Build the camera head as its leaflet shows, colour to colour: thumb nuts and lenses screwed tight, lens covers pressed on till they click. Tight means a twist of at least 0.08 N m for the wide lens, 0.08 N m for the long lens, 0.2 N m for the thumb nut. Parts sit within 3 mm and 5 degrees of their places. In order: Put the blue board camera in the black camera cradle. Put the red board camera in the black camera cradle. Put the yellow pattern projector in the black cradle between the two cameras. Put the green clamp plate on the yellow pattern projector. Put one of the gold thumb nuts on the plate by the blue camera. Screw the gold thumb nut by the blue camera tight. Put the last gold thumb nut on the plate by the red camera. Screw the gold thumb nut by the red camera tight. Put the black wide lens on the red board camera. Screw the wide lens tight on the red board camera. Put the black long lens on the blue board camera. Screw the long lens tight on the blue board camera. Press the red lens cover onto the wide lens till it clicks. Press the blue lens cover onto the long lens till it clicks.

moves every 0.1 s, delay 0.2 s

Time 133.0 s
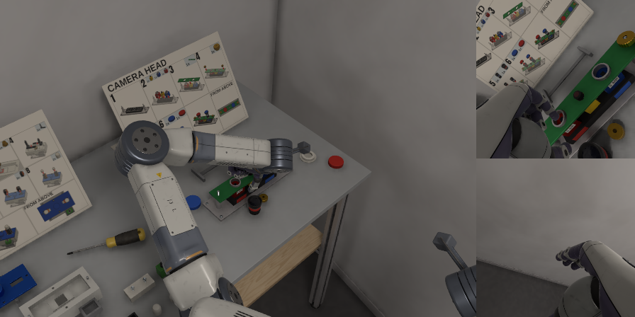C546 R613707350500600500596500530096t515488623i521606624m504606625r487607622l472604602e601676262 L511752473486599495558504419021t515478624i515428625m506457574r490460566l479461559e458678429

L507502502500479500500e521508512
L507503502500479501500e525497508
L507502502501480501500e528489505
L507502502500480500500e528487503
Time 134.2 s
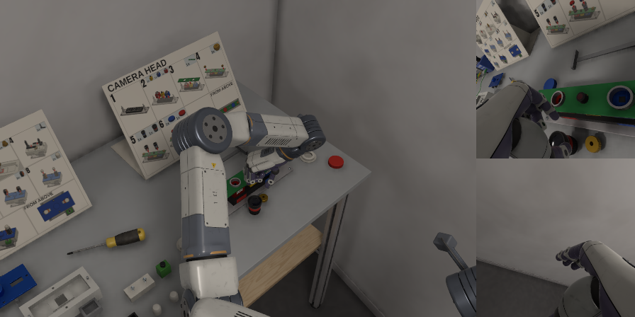C546 R613707350500600500596500530096t515488623i521606624m504606625r487607622l472604602e601676261 L519755475493599486599506491021t515478624i515428625m506457574r490460566l479461559e489673435

L506503502500479500500e524500499
L505503502500480500500e522502500
L505504502500480500500e518506502
L504505501500481500500
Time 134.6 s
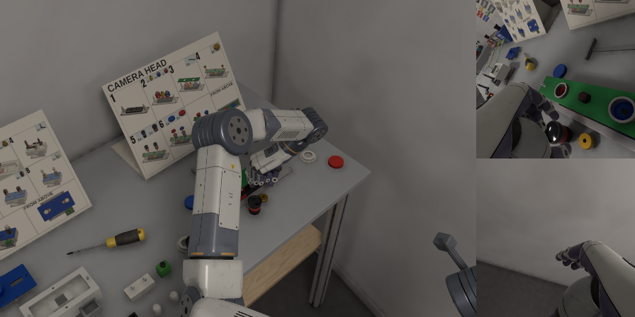C546 R613707350500600500596500530096t515488623i521606624m504606625r487607622l472604602e601676262 L522757476497599485597507522021t515478624i515428625m506457574r490460566l479461559e499674435

L502504500500488500500
hold
L500500500
hold
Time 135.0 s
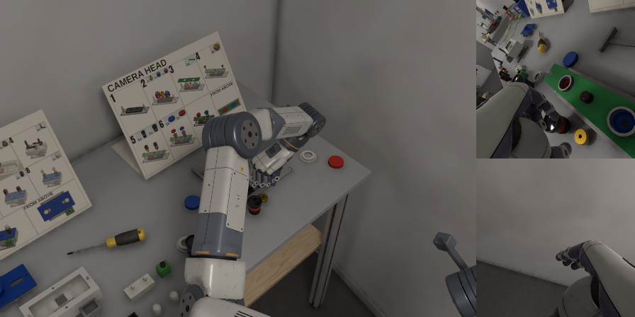C546 R613707350500600500596500530096t515488623i521606624m504606625r487607622l472604602e601676262 L523758476499599484593507536021t515478624i515428625m506457574r490460566l479461559e501676436

hold
L500505501
L500514501
L500519501
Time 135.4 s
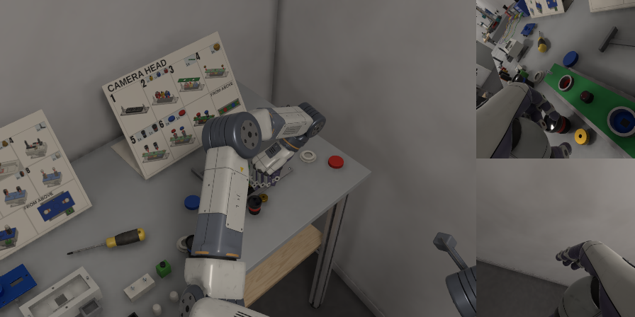C546 R613707350500600500596500530096t515488623i521606624m504606625r487607622l472604602e601676262 L523758476499599485593507536021t515478624i515428625m506457574r490460566l479461559e502676436

L501520501500500501500
L501517501
L500516500
L500514500
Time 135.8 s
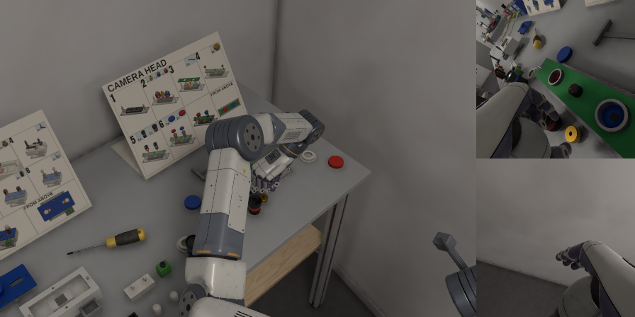C546 R613707350500600500596500530096t515488623i521606624m504606625r487607622l472604602e601676262 L524766477498599484593508536021t515478624i515428625m506457574r490460566l479461559e504680438

L500514499
L500510500
L500506500
hold
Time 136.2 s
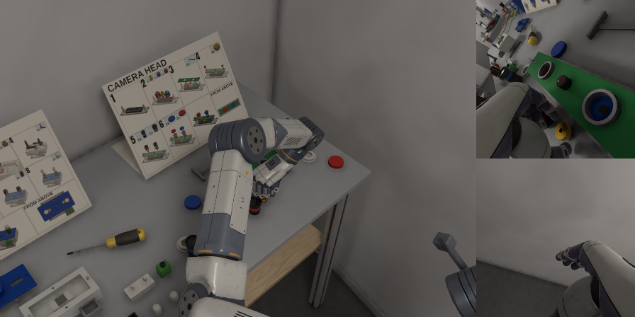C546 R613707350500600500596500530096t515488623i521606624m504606625r487607622l472604602e601676262 L523771476498599484593508536021t515478624i515428625m506457574r490460566l479461559e505683439

hold
hold
Lt500496500i500504500
hold
L500501500i500504500
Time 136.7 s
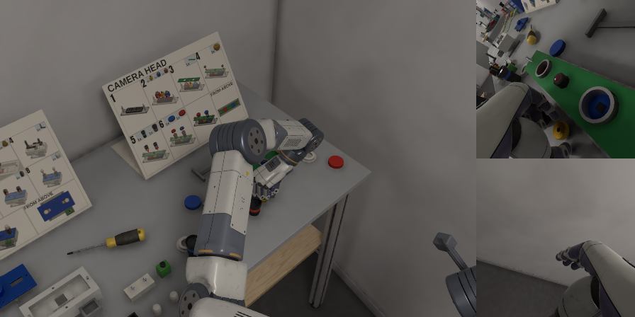C546 R613707350500600500596500530096t515488623i521606624m504606625r487607622l472604602e601676262 L523772477498599484593507536021t515478624i515428625m506457574r490460566l479461559e505683439

Lt500497500i500504500
Li500504500
Lt500497500i500504500
Lt500497500i500504500
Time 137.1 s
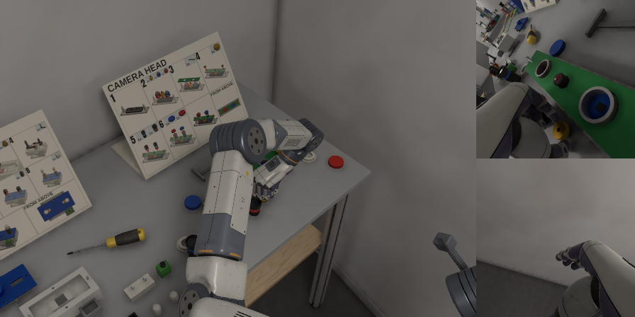C546 R613707350500600500596500530096t515488623i521606624m504606625r487607622l472604602e601676262 L523772477498599484593507536014t515474624i516433625m506457574r490460566l479461559e505683439

Lt500501500i499500500
Lt500496499i500505498r500500499
Lt500490498i501511497m500500497r500500497l500500498
Lt501486497i502514496l501500497
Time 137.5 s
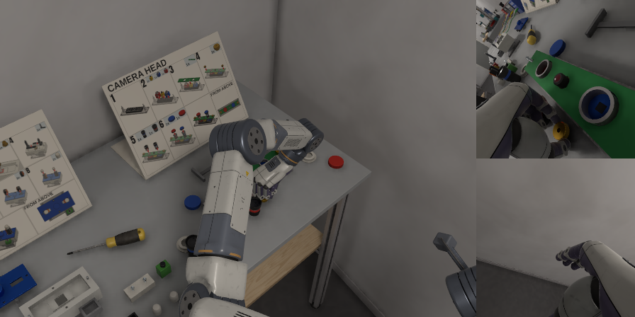C546 R613707350500600500596500530096t515488623i521606624m504606625r487607622l472604602e601676261 L523772476498599484593508536013t515473624i515434626m506457574r490460566l479461559e505683439

L500500500i502512497m500500497r500500497
L500498500t501486496i502513496m500500497r500500497l501499497
L500495501m500500497r500500497
L501490501m500500497r500500497l500500498
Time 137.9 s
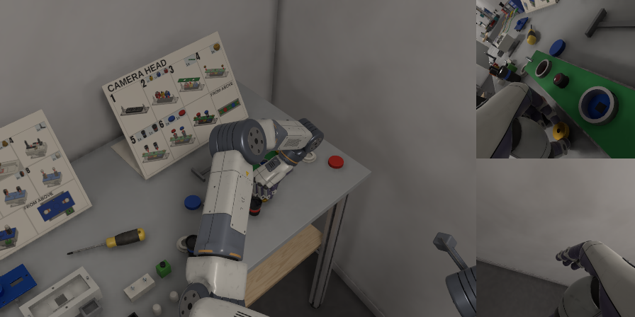C546 R613707350500600500596500530096t515488623i521606624m504606625r487607622l472604602e601676261 L524772476498599484593507536010t515471624i515436625m507456571r490460563l479461557e504683439

L501485501m500500497r500500497l500500498
L501480500
L500475500m500500497r500499497l500499498
L500479500
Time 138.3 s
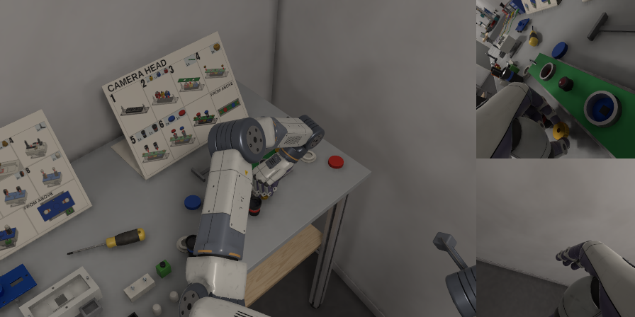C546 R613707350500600500596500530096t515488623i521606624m504606625r487607622l472604602e601676262 L524767477498599485593507536010t515471624i515436625m507456567r490460559l479460554e504681438

L500489500
Lm500499498r500499499l500499499
hold
hold
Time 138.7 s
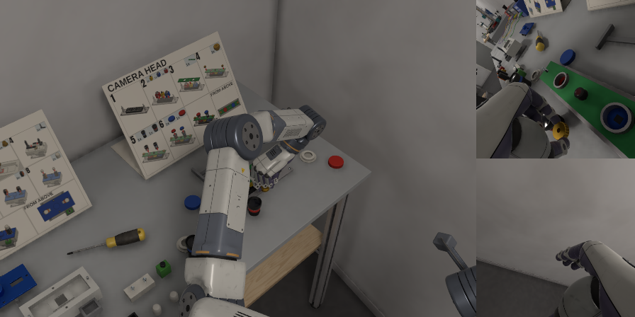C546 R613707350500600500596500530096t515488623i521606624m504606625r487607622l472604602e601676261 L524760477498599485593507536010t515471624i515436625m507456564r490459557l478459552e502678437

L492491498r499499499e493491496
L483483495501501499500e483483493
L471478492
L463479490501500499500
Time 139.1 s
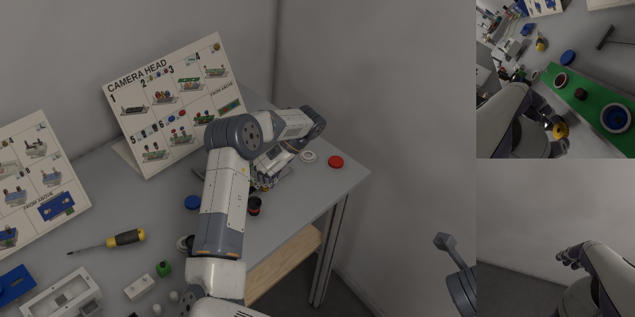C546 R614708350500600500596500530096t515488623i521606624m504606625r487607622l472604602e601676262 L521757476499599485593507535010t515471624i515436625m507455563r490458556l478459551e499675435

L457480490
L455484489501500500500
L457489489501500500500
L461494490e476483483
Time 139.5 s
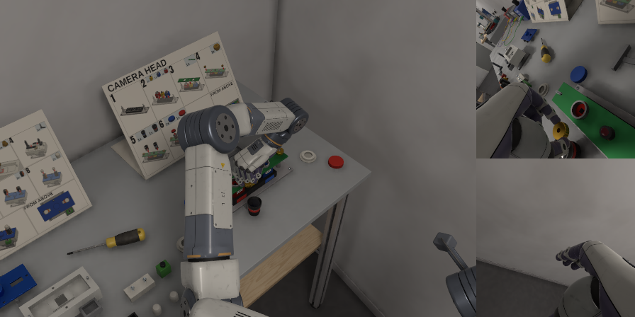C546 R613707350500600500596500530096t515488623i521606624m504606625r487607622l472604602e601676261 L507751473500599486593505535010t515471624i515436625m507455563r490458556l478459551e484666430

L471502492501500500500
L481508495
L491508498
hold
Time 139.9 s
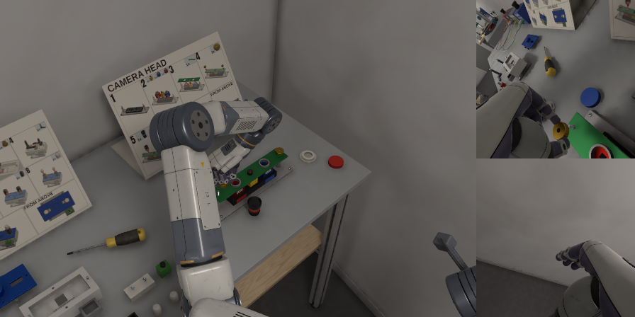C546 R613707350500600500596500530096t515488623i521606624m504606625r487607622l472604602e601676261 L492750469501599488593503535010t515471624i515436625m507455563r490458556l478459551e476662425

hold
hold
hold
L500500500
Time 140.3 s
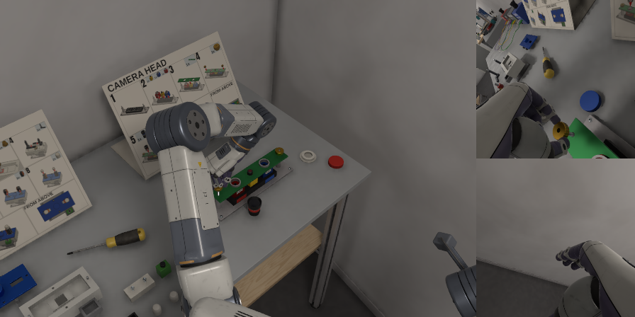C546 R613707350500600500596500530096t515488623i521606624m504606625r487607622l472604602e601676262 L492751469500599488593504535010t515471624i515436625m507455563r490458556l478459551e476662425

L500501500
L500503499500500499500
L500505499
L500506500
L499505500
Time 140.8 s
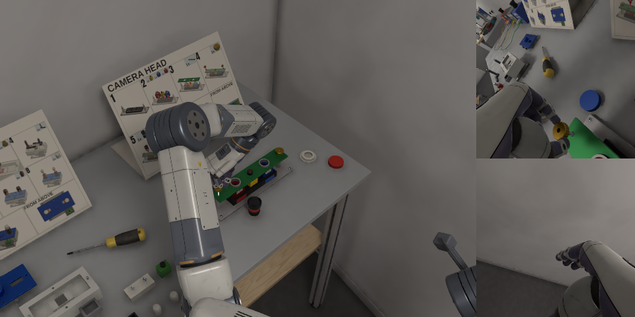C546 R613707350500600500596500530096t515488623i521606624m504606625r487607622l472604602e601676262 L492752469501599488594503535010t515471624i515436625m507455563r490458556l478459551e476662426

hold
L500501500
Lt499487496r500499500
hold
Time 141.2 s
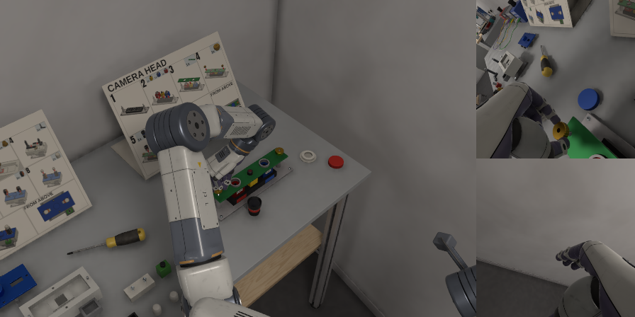C546 R613707350500600500596500530096t515488623i521606624m504606625r487607622l472604602e601676262 L491753469501599488594503535010t515471624i515436625m507455563r490458556l478459551e476663426

hold
L500502500500500499500
L500504500
L500505500
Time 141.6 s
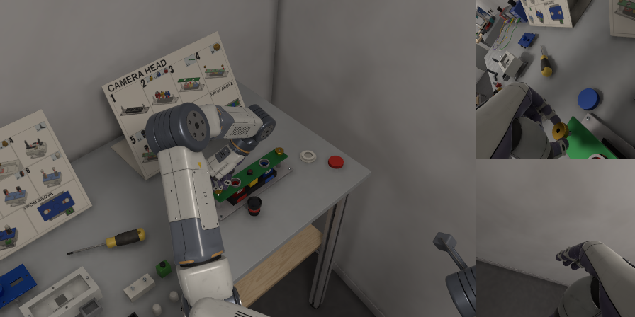C546 R613707350500600500596500530096t515488623i521606624m504606625r487607622l472604602e601676262 L492754469502599488594503535010t514471624i515436625m507455563r490457556l478459551e476663426

L500505500t502487496
hold
hold
hold
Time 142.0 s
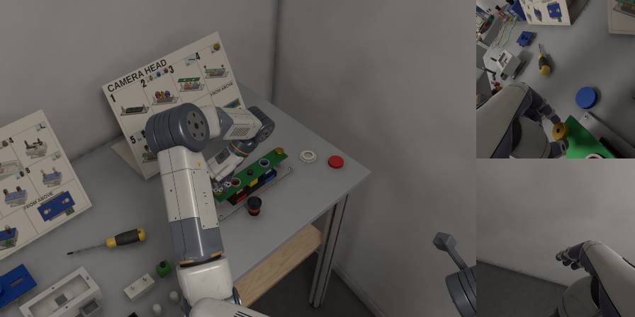C546 R613707350500600500596500530096t515488623i521606624m504606625r487607622l472604602e601676262 L491755469502599488594502535011t514471624i515436625m507455563r490457556l478459551e476664427

hold
hold
L501500499
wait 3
Lt500493499i501507499
L501500499501500500500t499500500i500501500
L501498499503500500500t500502500i500498500
L501497498505500501500t500504500i500496500
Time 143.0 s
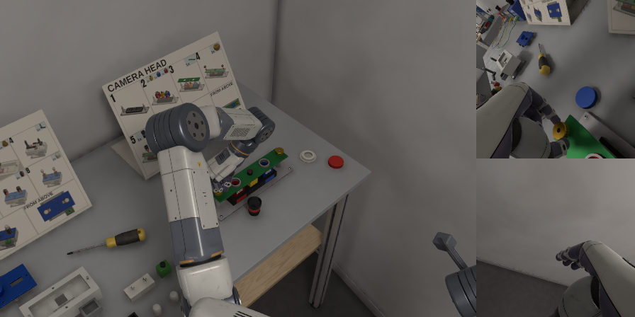C546 R613707350500600500596500530096t515488623i521606624m504606625r487607622l472604602e601676262 L492755469502599488594502535012t515472624i515435625m507455563r490457556l478459551e476664427

L501495498507500501500t500506500i500494500m500501503r500501502l500501501
L500494498509500501500m500501506r500500504l500501504
L500495499m500500506r500501504l500501503
Lm500500506r500503504l501501505
